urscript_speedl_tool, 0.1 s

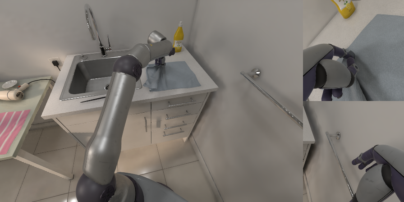R 409 217 192, 0 100 0, 62 0 78, 106, tips 16 -12 136, 28 115 137, 5 116 138, -18 116 134. L 60 501 725, -1 99 -11, -17 -11 -98, 0, tips 36 -86 104, 29 -124 133, 5 -28 83, -11 -25 77. Head 27 49. Camera 1442, 0 75 66, 100 0 0

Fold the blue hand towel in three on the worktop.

speedl(in_tool([0.000, 0.000, 0.000, 0.00, 0.00, 0.00]), a=5) # right
rq_move(0) # right
set_thumb([0.000, 0.000, 0.000]) # right
set_index([0.000, 0.000, 0.000]) # right
set_middle([0.000, 0.000, 0.000]) # right
set_ring([0.000, 0.000, 0.000]) # right
speedl(in_tool([0.023, 0.074, -0.005, -0.13, 0.02, 0.00]), a=5) # left
rq_move(255) # left
set_thumb([0.000, 0.000, 0.000]) # left
set_index([0.000, 0.000, 0.000]) # left
set_middle([0.000, 0.000, 0.000]) # left
set_ring([0.000, 0.000, 0.000]) # left
set_head([0.00, 0.00])
